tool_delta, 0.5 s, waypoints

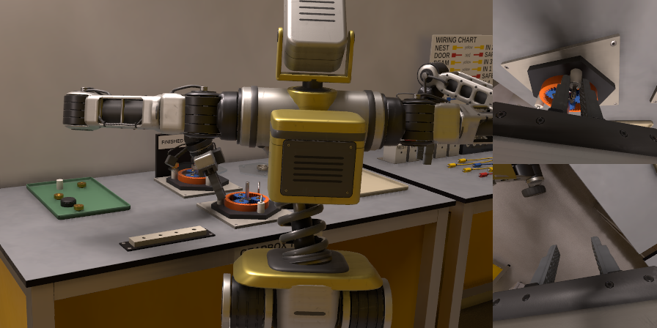R 467 388 1655, 0 100 0, -3 0 100, 50. L -46 510 1667, 40 91 2, -3 0 100, 17. Base. Camera 1409, 1 25 97, 100 -4 0

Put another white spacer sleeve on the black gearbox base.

L500500501500500500515 B500500500
